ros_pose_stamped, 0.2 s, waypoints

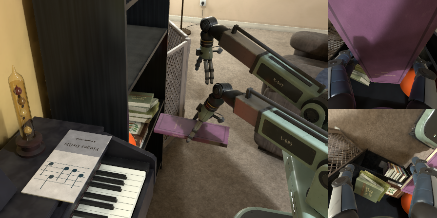R 511 -500 262, 0 0 -100, -50 87 0, 126, tips 0 -75 146, 12 74 147, -12 74 147. L 512 -234 125, 40 -14 -90, 13 99 -10, 123, tips 0 77 144, 12 -66 147, -12 -61 147. Camera 431 952 954, 15 -84 -53, -98 -20 4
right_pose: {position: {x: 0.5107, y: -0.4998, z: 0.2619}, orientation: {x: -0.257, y: 0.966, z: -0.002, w: 0.002}}
right_gripper: {position: 0.1261}
right_thumb: {thumb_x: 0.0000, thumb_y: -0.0749, thumb_z: 0.1456}
right_index: {index_x: 0.0115, index_y: 0.0736, index_z: 0.1467}
right_middle: {middle_x: -0.0115, middle_y: 0.0736, middle_z: 0.1467}
left_pose: {position: {x: 0.5116, y: -0.2337, z: 0.1250}, orientation: {x: 0.055, y: 0.974, z: -0.061, w: 0.211}}
left_gripper: {position: 0.1232}
left_thumb: {thumb_x: 0.0000, thumb_y: 0.0767, thumb_z: 0.1441}
left_index: {index_x: 0.0115, index_y: -0.0659, index_z: 0.1466}
left_middle: {middle_x: -0.0115, middle_y: -0.0612, middle_z: 0.1475}

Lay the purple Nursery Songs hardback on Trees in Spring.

right_pose: {position: {x: 0.5106, y: -0.4998, z: 0.2339}, orientation: {x: -0.257, y: 0.966, z: -0.002, w: 0.001}}
left_pose: {position: {x: 0.5115, y: -0.2338, z: 0.0970}, orientation: {x: 0.049, y: 0.974, z: -0.060, w: 0.212}}
left_gripper: {position: 0.1081}
left_thumb: {thumb_x: 0.0000, thumb_y: 0.0650, thumb_z: 0.1484}
left_index: {index_x: 0.0115, index_y: -0.0668, index_z: 0.1467}
left_middle: {middle_x: -0.0115, middle_y: -0.0409, middle_z: 0.1492}
